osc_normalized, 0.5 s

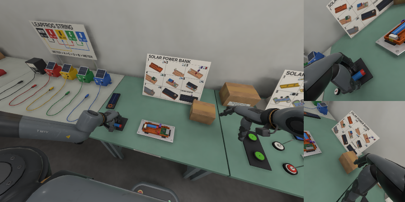R 437 -270 183, 0 0 -100, 94 34 0, 96, tips 17 -13 122, 29 106 123, 6 107 125, -18 107 121. L 412 298 25, 0 0 -100, -100 4 0, 28, tips 17 -24 123, 25 -69 124, 6 -69 124, -13 -40 67. Base. Camera 128 17 599, 66 14 -74, 21 -98 0

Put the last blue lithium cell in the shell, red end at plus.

[0.000, 0.000, 0.000, 0.000, 0.000, 0.000, -1.00, 0.000, 0.000, 0.000, 0.000, 0.000, 0.000, 0.000, 0.000, 0.000, 0.000, 0.000, 0.000, 0.000, 0.000, 0.000, 0.000, 0.000, 0.000, 0.67, 0.001, -0.028, 0.000, -0.004, 0.040, 0.000, 0.000, 0.041, 0.000, 0.000, 0.000, 0.000, 0.000, 0.000, 0.000]
